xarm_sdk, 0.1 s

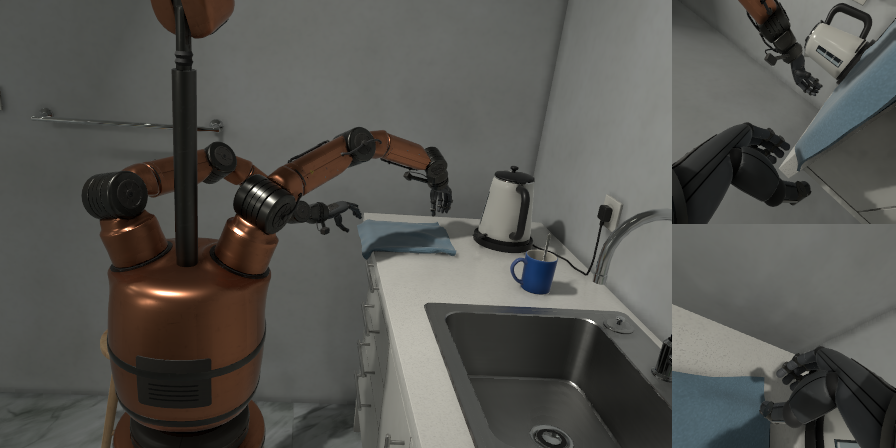R 492 -701 968, 1 -2 -100, 80 -60 2, 35, tips 13 16 104, 18 63 105, 3 63 105, -10 63 102. L 487 -430 914, 37 -59 -71, -37 61 -70, 45, tips 13 -10 104, 18 -69 105, 3 -68 105, -11 -69 102. Camera -1311 -255 1590, 93 -6 -35, -4 -100 7
right.set_servo_cartesian([492.4, -701.3, 968.5, 178.8, 0.4, 53.0])
right.set_gripper_position(366)
right.move_thumb(12.6, 15.5, 104.3)
right.move_index(17.5, 62.8, 105.4)
right.move_middle(3.4, 62.8, 105.0)
right.move_ring(-10.3, 62.7, 102.1)
left.set_servo_cartesian([486.6, -430.2, 913.9, -135.6, 0.1, -148.3])
left.set_gripper_position(479)
left.move_thumb(12.6, -10.5, 104.3)
left.move_index(17.7, -68.6, 105.3)
left.move_middle(3.1, -68.3, 105.1)
left.move_ring(-10.9, -68.6, 102.4)

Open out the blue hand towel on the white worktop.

right.set_servo_cartesian([509.7, -701.4, 963.6, 179.7, 0.0, 52.6])
right.set_gripper_position(362)
right.move_thumb(12.5, 15.9, 104.3)
right.move_index(17.4, 63.2, 105.4)
right.move_middle(3.5, 63.5, 105.1)
right.move_ring(-10.3, 62.2, 102.0)
left.set_servo_cartesian([502.1, -434.0, 908.0, -135.5, 0.2, -148.1])
left.set_gripper_position(482)
left.move_thumb(12.7, -10.3, 104.3)
left.move_index(17.7, -68.8, 105.4)
left.move_middle(3.2, -68.4, 105.1)
left.move_ring(-10.9, -68.8, 102.4)
